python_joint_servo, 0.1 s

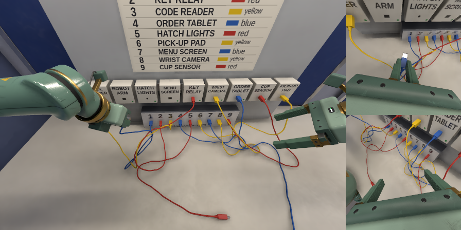R joints -43 79 64 130 132 -79 -5, 392 -324 211, 35 54 -77, 83 -55 0, 108. L joints 108 48 -91 133 98 -94 98, 462 139 193, 48 -15 -87, -31 -95 0, 14. Torso joints 280. Base. Head -3 44. Camera 172 -5 499, 72 -4 -70, -5 -100 0
right.servo_j([-0.743, 1.376, 1.114, 2.269, 2.303, -1.377, -0.086])
right.gripper.move(0.108)
left.servo_j([1.879, 0.844, -1.583, 2.326, 1.706, -1.649, 1.708])
left.gripper.move(0.014)
torso.move(0.280)
base.move(0.000, 0.000, 0.000)
head.move(-0.053, 0.769)

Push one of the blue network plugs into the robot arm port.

left.servo_j([1.898, 0.832, -1.603, 2.315, 1.714, -1.682, 1.788])
left.gripper.move(0.000)
